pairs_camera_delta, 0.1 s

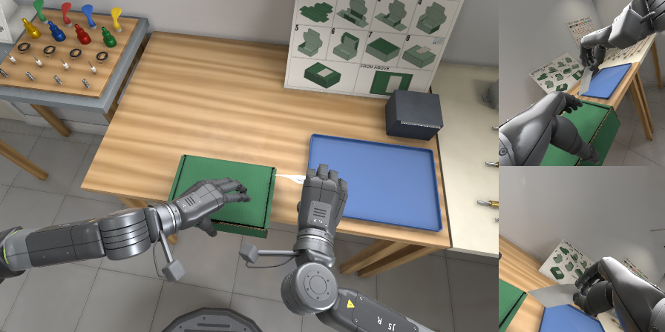R 128 30 608, 19 -29 94, 15 -93 -32, 7, tips 16 34 124, 21 56 125, 4 56 125, -12 51 120, -27 55 109. L -45 104 648, 41 33 85, -66 75 3, 90, tips 15 6 125, 21 -99 126, 4 -100 125, -12 -100 122, -28 -99 105. Base. Camera 1528, -1 -46 -89

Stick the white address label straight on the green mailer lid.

R: position x=+0 y=+0 z=+0 grip=+1 thumb thumb_x=+0 thumb_y=+0 thumb_z=+0 index index_x=+0 index_y=+0 index_z=+0 middle middle_x=+0 middle_y=+0 middle_z=+0 ring ring_x=+0 ring_y=+0 ring_z=+0 little little_x=+0 little_y=+0 little_z=+0 | L: position x=+1 y=+9 z=+20 rotation rx=+1.2 ry=+0.8 rz=-1.3 grip=-1 thumb thumb_x=+0 thumb_y=+0 thumb_z=+0 index index_x=+0 index_y=+1 index_z=+0 middle middle_x=+0 middle_y=+0 middle_z=+0 ring ring_x=+0 ring_y=+1 ring_z=+0 little little_x=+0 little_y=+0 little_z=+0 | base forward=+0 left=+0 turn_left=+0.0
